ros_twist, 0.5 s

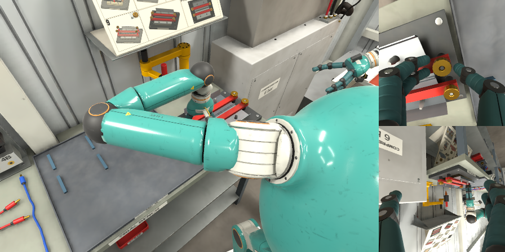R 398 -284 152, 26 79 -56, -95 31 0, 126, tips 0 -75 146, 12 74 147, -12 74 147. L 363 239 70, 0 0 -100, -2 100 0, 37, tips 0 27 146, 12 -26 147, -12 -27 147. Base. Camera -146 431 683, 64 -20 -74, -29 -96 0

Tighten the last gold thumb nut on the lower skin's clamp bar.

right_twist: {linear: {x: 0.000, y: 0.000, z: 0.000}, angular: {x: 0.00, y: 0.00, z: 0.00}}
right_gripper: {position: 0.126}
right_thumb: {thumb_x: 0.000, thumb_y: 0.000, thumb_z: 0.000}
right_index: {index_x: 0.000, index_y: 0.000, index_z: 0.000}
right_middle: {middle_x: 0.000, middle_y: 0.000, middle_z: 0.000}
left_twist: {linear: {x: 0.000, y: 0.000, z: 0.000}, angular: {x: 0.00, y: 0.00, z: 0.01}}
left_gripper: {position: 0.026}
left_thumb: {thumb_x: 0.000, thumb_y: -0.011, thumb_z: 0.000}
left_index: {index_x: 0.000, index_y: 0.011, index_z: 0.000}
left_middle: {middle_x: 0.000, middle_y: 0.012, middle_z: 0.000}
cmd_vel: {linear: {x: 0.000, y: 0.000}, angular: {z: 0.000}}
